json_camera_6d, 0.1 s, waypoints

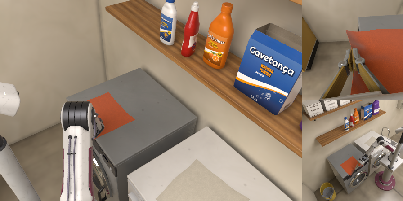R -406 101 1406, -53 -10 85, 75 -53 40, 1. Camera 1117, 4 -72 -69
{"arm": {"position": [-0.406, 0.101, 1.406], "rotation": [-0.408, -0.843, -0.350, 0.747, -0.529, 0.403], "gripper": 0.001}}

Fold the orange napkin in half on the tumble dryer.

{"arm": {"position": [-0.392, 0.090, 1.410], "rotation": [-0.163, -0.964, -0.210, 0.716, -0.262, 0.647], "gripper": 0.000}}
